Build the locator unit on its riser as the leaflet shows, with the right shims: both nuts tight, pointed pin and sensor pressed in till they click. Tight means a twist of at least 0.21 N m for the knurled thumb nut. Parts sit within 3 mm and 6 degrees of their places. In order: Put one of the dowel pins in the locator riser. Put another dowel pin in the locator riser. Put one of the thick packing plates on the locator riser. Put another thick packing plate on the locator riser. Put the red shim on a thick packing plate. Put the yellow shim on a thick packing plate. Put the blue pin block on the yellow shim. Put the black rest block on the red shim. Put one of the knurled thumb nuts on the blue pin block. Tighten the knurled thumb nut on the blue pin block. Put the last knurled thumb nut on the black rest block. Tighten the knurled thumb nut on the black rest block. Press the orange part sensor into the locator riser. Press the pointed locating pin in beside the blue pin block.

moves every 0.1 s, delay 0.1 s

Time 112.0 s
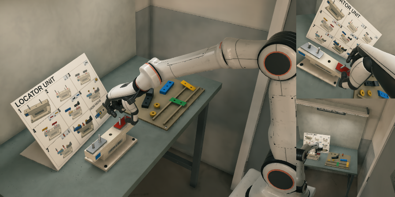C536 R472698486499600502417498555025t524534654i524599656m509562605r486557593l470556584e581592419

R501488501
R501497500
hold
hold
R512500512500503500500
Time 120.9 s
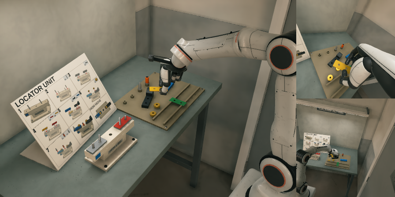C536 R511693529480598498496502600012t524542655i525587657m509563593r485559583l469558575e588591422

R466496457499484499500
R465496457499484500500
R465496456499484500500
R465496455500484499500
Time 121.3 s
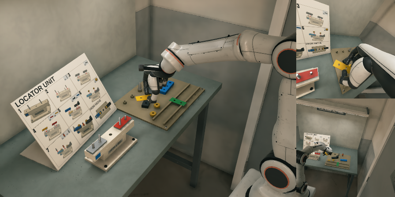C536 R496691510484598494473502596012t524542655i525587657m509563593r485559583l469558575e590590417

R464497455500484499500
R463498456500484500500
R465497458499484500500
R466497458499484500500
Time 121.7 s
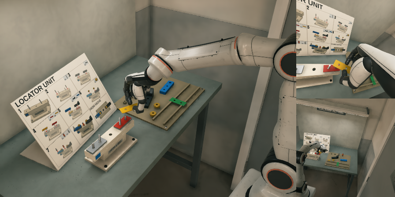C536 R481690491488599492451501587012t524542655i525587657m509563593r485559583l469558575e589590414

R467498457500484500500
R466500456500484500500
R464501457500484500500
R466502461500486500500
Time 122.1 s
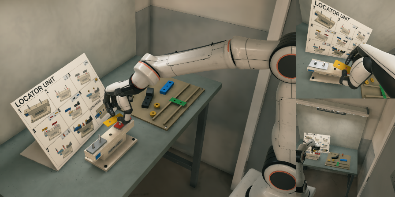C536 R466689473492599491432501574012t524542655i525587657m509563593r485559583l469558575e585591414

R471502467500488501500
R480504476499490501500
R489507486499494501500
R495507493499497501500
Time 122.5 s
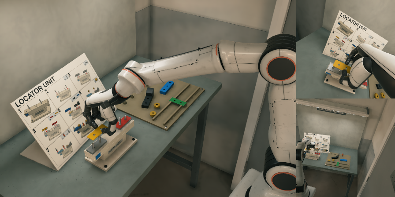C536 R454690459495599491420501560012t524542655i525587657m509563593r485559583l469558575e578592415

R498504497
hold
hold
hold
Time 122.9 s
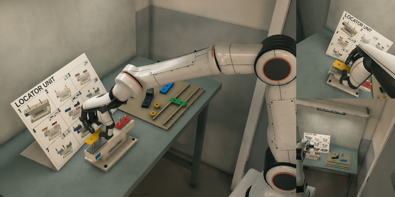C536 R452693457494599490418501558012t524542655i525587657m509563593r485559583l469558575e576593415

hold
hold
R503498501
hold
hold
